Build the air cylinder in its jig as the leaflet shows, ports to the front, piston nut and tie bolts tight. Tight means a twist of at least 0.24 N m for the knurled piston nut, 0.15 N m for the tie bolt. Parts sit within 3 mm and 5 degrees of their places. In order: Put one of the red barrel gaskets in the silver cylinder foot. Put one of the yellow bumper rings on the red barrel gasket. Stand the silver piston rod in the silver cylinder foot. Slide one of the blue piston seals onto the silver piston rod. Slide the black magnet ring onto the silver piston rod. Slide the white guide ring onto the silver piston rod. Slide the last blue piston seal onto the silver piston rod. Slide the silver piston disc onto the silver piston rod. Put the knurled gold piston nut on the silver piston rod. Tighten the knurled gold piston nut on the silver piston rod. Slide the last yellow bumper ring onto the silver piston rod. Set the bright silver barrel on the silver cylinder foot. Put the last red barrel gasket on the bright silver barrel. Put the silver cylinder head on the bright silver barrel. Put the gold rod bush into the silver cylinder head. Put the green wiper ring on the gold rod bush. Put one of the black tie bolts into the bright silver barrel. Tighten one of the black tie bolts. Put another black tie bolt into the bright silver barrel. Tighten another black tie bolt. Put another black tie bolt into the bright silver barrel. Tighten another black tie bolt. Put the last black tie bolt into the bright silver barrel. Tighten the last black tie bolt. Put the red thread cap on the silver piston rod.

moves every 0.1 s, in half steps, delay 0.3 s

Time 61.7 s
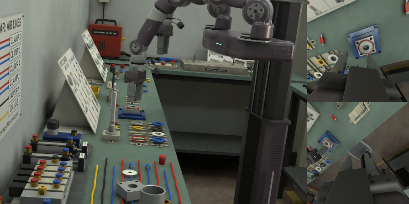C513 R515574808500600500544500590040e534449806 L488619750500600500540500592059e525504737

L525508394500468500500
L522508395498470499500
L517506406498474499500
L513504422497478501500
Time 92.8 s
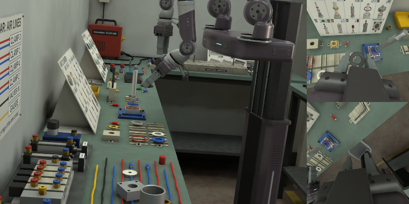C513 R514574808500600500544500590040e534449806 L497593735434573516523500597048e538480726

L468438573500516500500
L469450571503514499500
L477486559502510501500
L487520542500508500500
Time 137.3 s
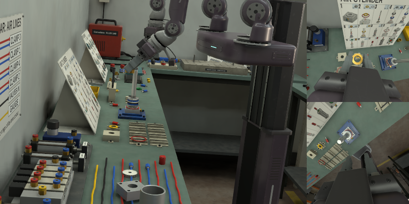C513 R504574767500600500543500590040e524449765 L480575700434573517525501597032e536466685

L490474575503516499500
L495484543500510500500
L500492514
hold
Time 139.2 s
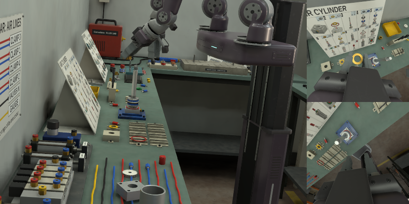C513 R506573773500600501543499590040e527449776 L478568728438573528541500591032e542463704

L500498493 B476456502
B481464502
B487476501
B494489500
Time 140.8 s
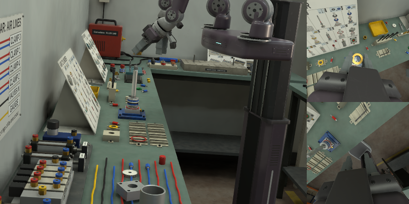C513 R513574808500600500543500591040e533449806 L485568762438574527540500592032e549463734

L503522499
hold
hold
hold
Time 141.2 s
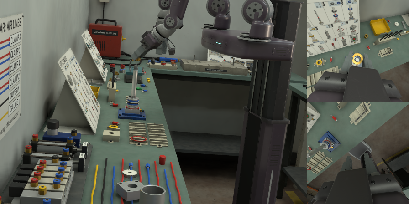C513 R513574808500600500542500591040e533449806 L485576761438573527539500592032e545469735

L506502499
L504508501501500503500
L504518501
L506526499
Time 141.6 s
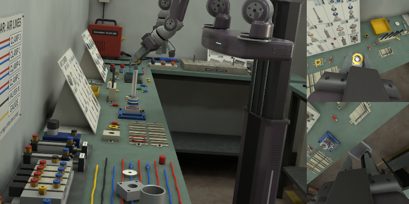C513 R513574808500600500542500591040e533449806 L485577761438573527539500592032e544470736

L506536499
L506546499
L507560500
L507576500
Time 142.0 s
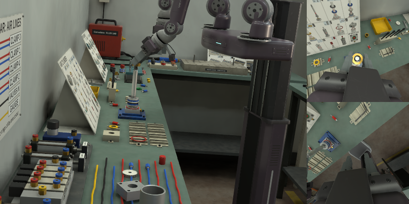C513 R513574808500600500542500591040e533449806 L485582762437573527539500592032e541475737

L507584500
L508586498
L508576498
L507560497
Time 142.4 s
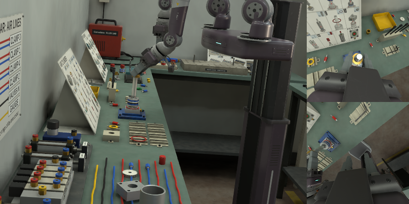C513 R513574808500600500542500591040e533449806 L485595762437573527539500592032e538486739

L504540498
L505524496
L505510496
L507506497
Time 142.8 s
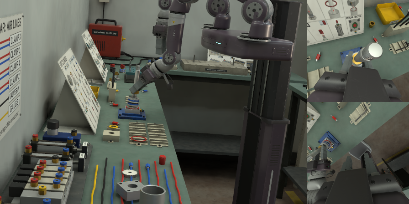C513 R513574808500600500542500591040e533449806 L486612762436572527539500592032e534502741

hold
hold
L507506497499500497516
hold
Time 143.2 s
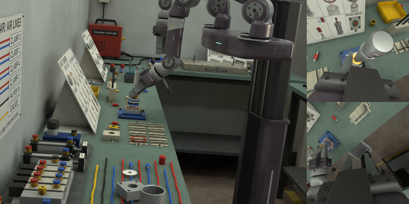C513 R513574808500600500543500591040e533449806 L485615762436572527539500592032e533505741

hold
hold
R497498486500506500500 L503496499503500507500
R484502463500518500500 L500496500506502516500
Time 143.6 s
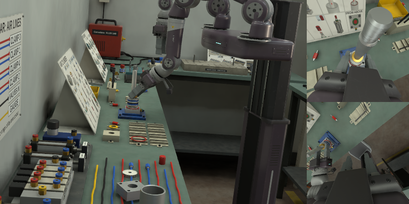C513 R513574808500600500542500591040e533449806 L486616762437573527539500592048e533505741

R471502439500530500500 L498494499511502524500
R460498423500536500500 L498494499512500525500
R456498415499540502500 L499496497512500525500
R457498413499542502500 L499494497513500528500
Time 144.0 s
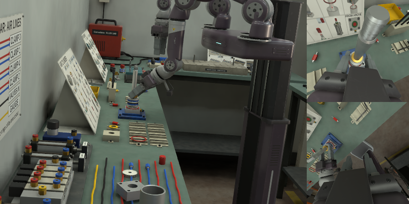C513 R509574801501600500554499584040e531451801 L486615762430564530540500592048e534509741

R457498413497540501500 L501494498509500523500
R454496414497540501500
R456498415499542502500
R459502415499542502500
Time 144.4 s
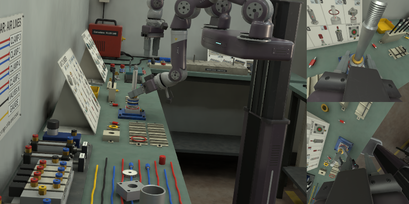C513 R499574782500600501577499564040e527453790 L485614762419548535540500592048e535518740

R466520425497538501500
R476552446497532501500
R485570468499524502500
R494574487
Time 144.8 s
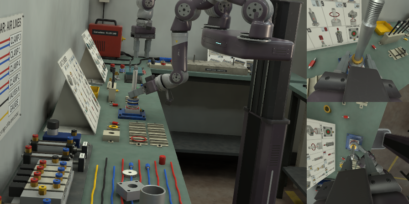C513 R490576765501600501593499537040e523459780 L485614762419547535540500592048e535518740

R501556498
R503526502
R504504501
hold
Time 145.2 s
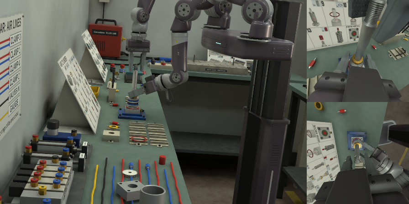C513 R487590760501600501596499527040e517469775 L485614762419547535540500592048e535518740

hold
hold
hold
L500498500
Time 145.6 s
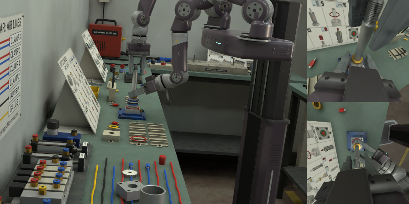C513 R488591761500600500596500527040e515472774 L485614762419547535540500592048e535518740

L502498501
hold
hold
hold
R498498499 L498498499
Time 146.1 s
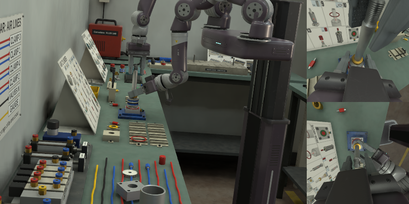C513 R487592761500600500596500527040e515472774 L485614762419547535540500592048e535518740

R494498501500500500460 L496496499502502501460
L497496501502502501460
L502498501500500500460
R503498499 L503498499500500500490
R503498499500492500500 L503498499500500500490
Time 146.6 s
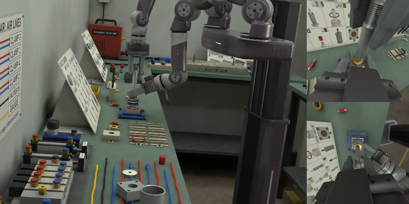C513 R486592761500600500596500527019e515472774 L484614762419547536541500591032e535518740

R503498499500454500500 L503498499500500500490
R503498499500412500500
R501498498500394500500
R500498500500392500500 L500498500
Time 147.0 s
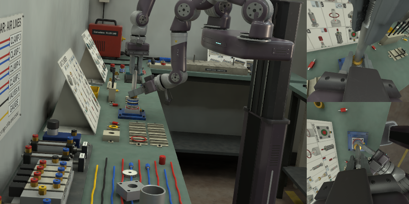C513 R487592761500600500591500542019e515472774 L484614762419547536540500591032e535518740

R500498500500392500500
R501498498500392500500
R503498499500392500500
R503498499500390500500
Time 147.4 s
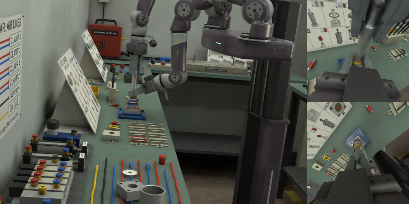C513 R486592761500600500531500595019e515472775 L484614762419547536540500591032e535518740

R503498499500390500500
R503498499500392500500
R501498498500392500500
R501498498500392500500 L502498501
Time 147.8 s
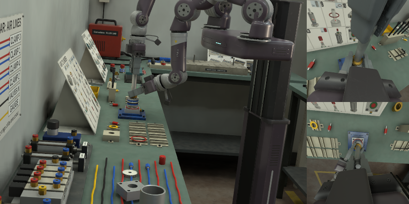C513 R486592761500600500449500586019e515472775 L484614762419547536540500592032e535518740

R501498498499392502500
R503498499499390502500
R503496499499390502500
R501496498500392500500 L503498499
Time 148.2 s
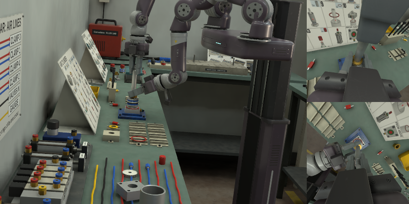C513 R486592761501600500405501530019e515472775 L484614762419547536540499592032e535518740

R501496498500392500500
R503496499499390502500
R503496499499390502500
R503498499499392502500
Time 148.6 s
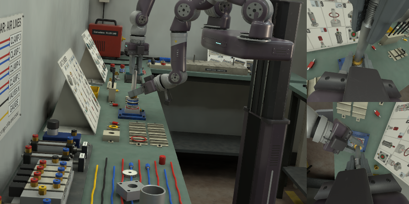C513 R486592761501600500420501440019e515472775 L484614762419547536540500592032e535518740

R503498499500392500500
R503496499500400500515 L502498501
R503496499499438502513
hold
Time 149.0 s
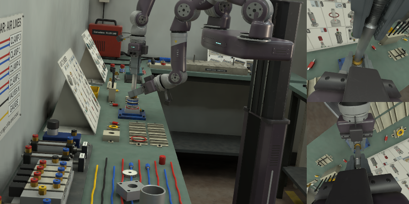C513 R486592761501600500492500400019e515472775 L484614762419547536540500591032e535518740

R503500499500498500500
R503500499
hold
hold
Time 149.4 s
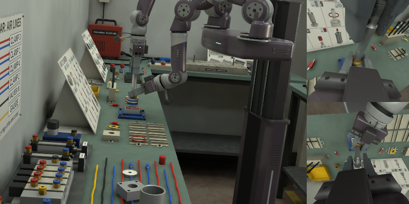C513 R486591761500600500519500402032e515472775 L484614762419547536540500591032e535518740

hold
hold
R504498501
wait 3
R503498499500548500500
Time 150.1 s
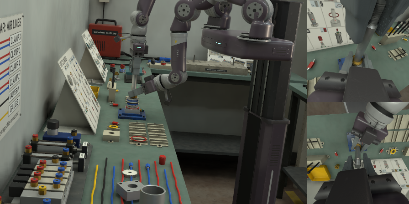C513 R487591761500600500519500402032e515472775 L484614762419547536540500591032e535518740

R503498499502598501500
R502498501502612501500
R503498499500614500500
R503498499500614500500
R503498499500614500500
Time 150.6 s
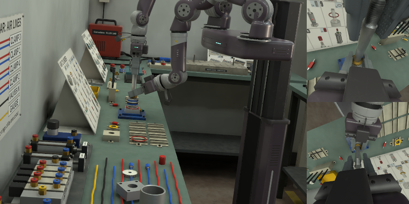C513 R487591761500600500472500404032e515472775 L484614762419547536540500591032e535518740

R503498499500614500500
R502498501500614500500
R502498501500614500500
R503498499500614500500
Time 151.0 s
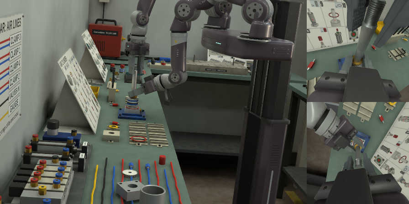C513 R487591761500600500408500461032e516472775 L484614762419547536540500591032e535518740

R501498498500614500500
R501498498500614500500
R503498499500614500500
R503498499500614500500
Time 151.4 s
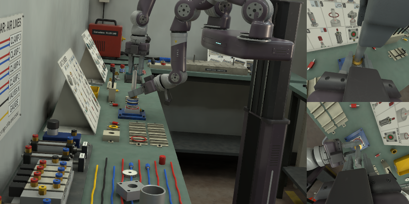C513 R487591761500600500407500536032e516472775 L484614762419547536540500591032e535518740

R503498499500614500500
R503498499500614500500
R503498499500614500500
R503500499500614500500
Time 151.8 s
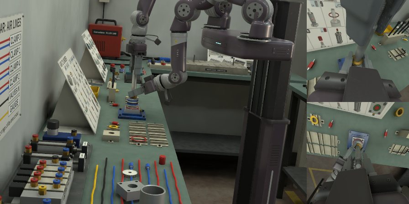C513 R486591761500600500480500598032e516472775 L484614762419547536540500591032e535518740

R503500499500614500500
R503498499500614500500
R503498499499614502500
R501498498501614503500
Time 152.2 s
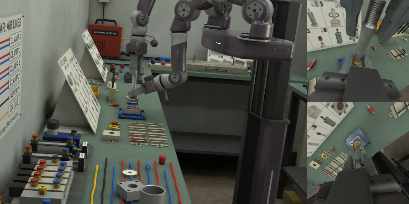C513 R487591761500600500554500584032e516472775 L484614762419547536540500591032e535518740

R501498498500614500500
R503498499500614500500
R503498499500614500500
R503498499500606500500
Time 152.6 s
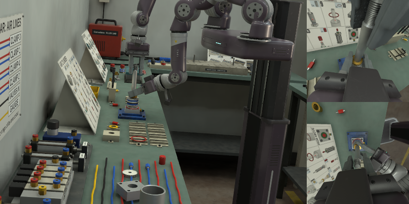C513 R487592761500600500599500511032e516472775 L484614762419547536540500591032e535518740

R502498501500564500500
R502498501500520500500
R503498499
hold
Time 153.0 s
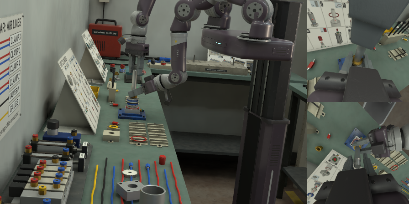C513 R487592761500600500569500428032e516472775 L484614762419547536540500591032e535518740

R503498499502500501468
hold
hold
hold
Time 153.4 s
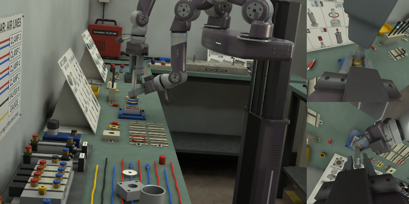C513 R487591761501600500567499425032e516472775 L484614762419547536540500591032e535518740

R503498499500492500500
R503498499500450500500
R503498499500406500500
R503498499500390500500
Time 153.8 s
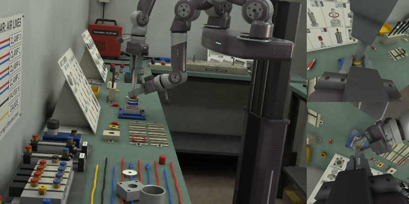C513 R487591761500600500566500425020e516472775 L484614762419547536540500591032e535518740

R503498499498388499500
R503498499498386499500
R503498499498386499500
R503498499500388500500
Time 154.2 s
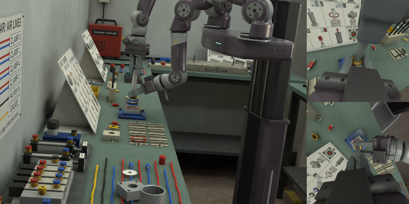C513 R487591761500600501599500486020e516472775 L484614762419547536540500592032e535518740

R503498499500388500500
R504498498500386500500 L503498499
R504498498500386500500
R504498498500386500500
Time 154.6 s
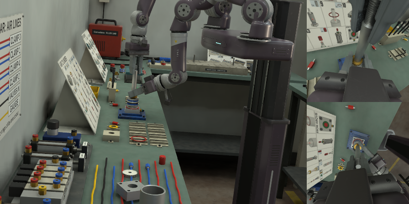C513 R486591761500600500581500559020e516472775 L484614762419547536540500591032e535518740

R504498498498386499500
R503498499498386499500
R503498499500386500500
R503498499500386500500 L503498502
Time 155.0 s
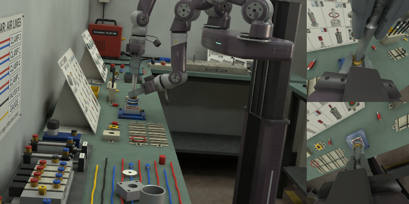C513 R487591761500600500495500600020e516472775 L484614762419547536540500592032e535519740

R503498499500386500500
R503498499500386500500 L502498501
R503498499500388500500
R503498499500388500500
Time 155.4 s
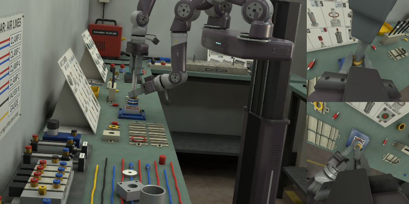C513 R487591761500600500427500568020e516472775 L484615762419547535540500592032e535519740

R503498499498386499500
R503498499498386499500
R503498499500386500500
R503498499499386502500
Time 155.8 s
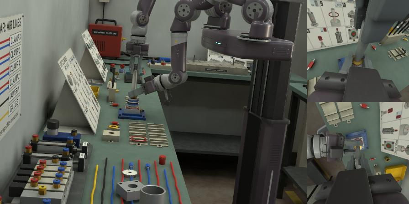C513 R487591761500600501403500477020e516472775 L484615762419547535540500592032e535519740

R503498499500386500500
R501498498500386500500
R501498498500394500515 L503498499
R501498498499436502513
